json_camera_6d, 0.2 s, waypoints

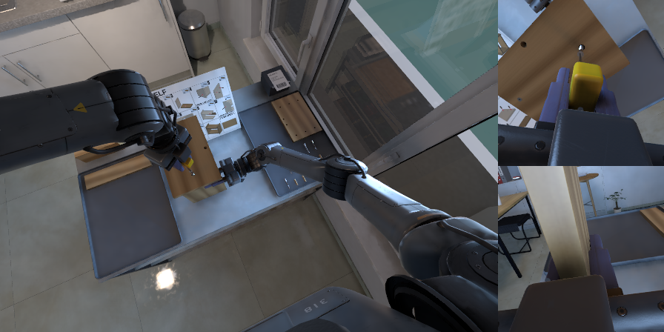R -160 59 793, -92 38 -14, -40 -86 31, 20. L -178 -13 567, 0 33 94, -47 83 -29, 26. Base. Camera 964, 0 -33 -94
{"right": {"position": [-0.160, 0.059, 0.793], "rotation": [0.004, -0.336, -0.942, -0.401, -0.863, 0.306], "gripper": 0.020}, "left": {"position": [-0.178, -0.013, 0.567], "rotation": [0.883, 0.442, -0.156, -0.469, 0.834, -0.290], "gripper": 0.026}, "base": [0.000, 0.000, 0.000]}

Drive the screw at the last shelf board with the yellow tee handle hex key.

{"right": {"position": [-0.161, 0.059, 0.792], "rotation": [0.001, -0.337, -0.942, -0.402, -0.862, 0.308], "gripper": 0.000}, "left": {"position": [-0.178, -0.010, 0.574], "rotation": [0.588, 0.764, -0.267, -0.809, 0.555, -0.194], "gripper": 0.000}, "base": [0.000, 0.000, 0.000]}
